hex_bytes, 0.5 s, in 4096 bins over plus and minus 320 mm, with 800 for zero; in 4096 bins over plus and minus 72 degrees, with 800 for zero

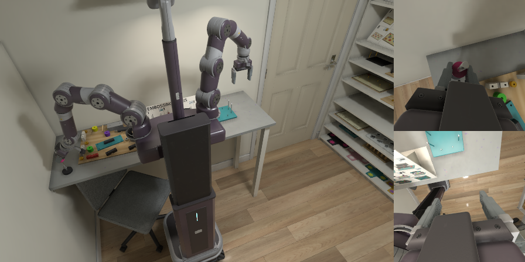R 231 707 1295, 0 100 0, 94 0 34, 94. L -846 974 953, -64 77 7, 11 0 99, 33. Base. Camera 1094, -3 65 76, 100 5 0

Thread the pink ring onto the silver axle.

8008008008008008000007CE7FD840800800800FFF800800800
